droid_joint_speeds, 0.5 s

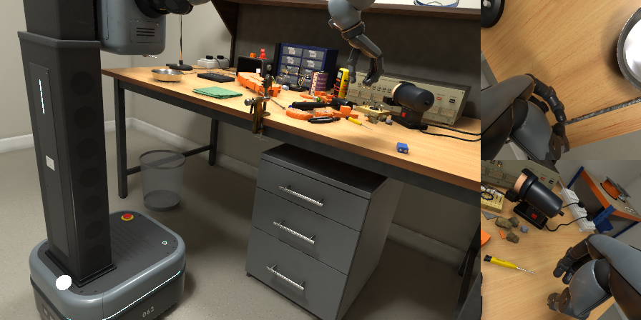R joints 53 107 -63 88 -103 57 -124, 530 -569 916, -1 0 -100, 65 -76 -1, 24, tips 17 27 123, 25 67 124, 6 67 125, -14 67 121. L joints 59 84 -68 86 86 -90 26, 496 507 851, -72 5 -70, -68 -27 68, 0, tips 17 -37 107, 24 -53 109, 6 -45 64, -14 -43 57. Torso joints 555. Camera -538 -928 1044, 74 55 -38, 62 -78 10

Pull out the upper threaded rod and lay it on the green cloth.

[0.28, -0.37, 0.00, 0.06, -0.25, 0.27, 0.16, 0.76, 0.000, 0.000, 0.000, 0.000, 0.000, 0.000, 0.000, 0.000, 0.000, 0.000, 0.000, 0.000, -0.01, -0.17, 0.14, -0.01, -0.13, 0.53, -0.06, 1.00, 0.000, 0.000, 0.000, 0.000, 0.000, 0.000, 0.000, 0.000, 0.000, 0.000, 0.000, 0.000, -0.001]
